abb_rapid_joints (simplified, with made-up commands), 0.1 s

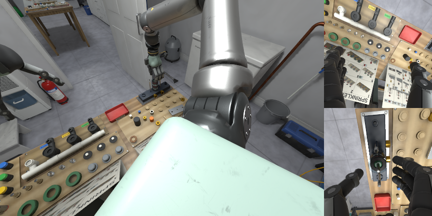R joints -33 125 6 88 -58 30 -52, 479 -574 148, -1 1 -100, -94 33 1, 58, tips 0 -39 145, 23 37 147, 0 37 146, -23 36 147. L joints 133 -14 -121 57 -83 57 -118, 556 -67 363, 0 0 -100, 0 -100 0, 126, tips 0 76 145, 23 -74 147, 0 -74 147, -23 -74 147. Torso joints 729. Camera 96 -67 621, 33 -52 -79, -84 -54 0
T_ROB_R: MoveAbsJ [-33.3,124.7,5.8,88.3,-58.0,29.6,-51.5], v10, fine, tool0;
T_ROB_R: g_MoveTo 58.4;
T_ROB_R: Set_thumb [0.0,-38.9,144.8];
T_ROB_R: Set_index [23.0,36.9,146.6];
T_ROB_R: Set_middle [0.0,37.2,146.4];
T_ROB_R: Set_ring [-23.0,36.4,146.8];
T_ROB_L: MoveAbsJ [133.5,-13.7,-121.3,56.8,-82.9,57.3,-118.4], v10, fine, tool0;
T_ROB_L: g_MoveTo 126.1;
T_ROB_L: Set_thumb [0.0,75.8,144.9];
T_ROB_L: Set_index [23.0,-74.1,146.5];
T_ROB_L: Set_middle [0.0,-74.1,146.5];
T_ROB_L: Set_ring [-23.0,-74.1,146.5];
Set_torso [729.2];

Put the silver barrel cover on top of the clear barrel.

T_ROB_R: MoveAbsJ [-31.2,125.4,5.2,88.5,-59.4,30.5,-52.0], v150, fine, tool0;
T_ROB_R: g_MoveTo 58.1;
T_ROB_R: Set_thumb [0.0,-38.6,144.8];
T_ROB_R: Set_index [23.0,37.2,146.6];
T_ROB_R: Set_middle [0.0,37.1,146.4];
T_ROB_R: Set_ring [-23.0,36.7,146.8];
T_ROB_L: MoveAbsJ [133.4,-13.9,-121.5,56.5,-82.9,57.5,-118.5], v20, fine, tool0;
